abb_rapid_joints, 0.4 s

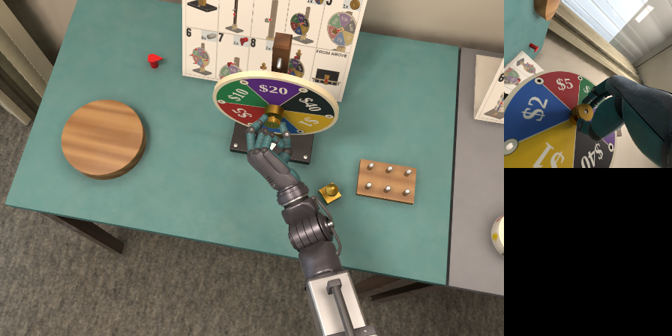R joints -7 75 82 -26 28 -50, 812 115 230, 96 -28 0, 27 91 31, 27, tips 15 27 122, 24 69 123, 6 68 123, -9 31 75, -18 32 67. Torso joints 703. Base. Camera 422 195 1131, 32 -3 -95, -11 -99 0
MoveAbsJ [-6.8,75.2,81.6,-26.3,28.4,-49.7], vmax, fine, tool0;
g_MoveTo 26.8;
Set_thumb [15.2,26.6,121.5];
Set_index [24.0,68.6,122.6];
Set_middle [6.5,68.3,122.7];
Set_ring [-8.6,30.7,75.1];
Set_little [-17.6,31.5,67.0];
Set_torso [703.3];
Set_base [0.0,0.0,0.0];

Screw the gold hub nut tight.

MoveAbsJ [-11.7,68.8,126.2,11.1,56.0,-41.9], vmax, fine, tool0;
g_MoveTo 11.1;
Set_thumb [17.5,49.4,113.6];
Set_index [22.2,57.6,120.3];
Set_middle [5.4,55.4,118.7];
Set_ring [-8.5,29.1,69.3];
Set_little [-16.1,30.4,60.6];
Set_base [0.1,0.1,0.0];
